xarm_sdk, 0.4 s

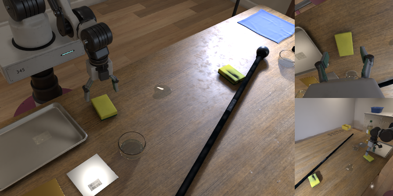R 537 42 87, 0 0 -100, 18 98 0, 100. Base. Camera 1187 -327 829, -51 47 -72, 64 77 6
arm.set_servo_cartesian([537.0, 42.1, 86.9, -180.0, -0.1, 169.8])
arm.set_gripper_position(675)
base.move(0.0, 0.0, 0.0)

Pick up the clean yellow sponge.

arm.set_servo_cartesian([540.2, 45.6, 38.0, -180.0, -0.1, 170.3])
arm.set_gripper_position(592)
base.move(0.0, -0.1, 0.0)
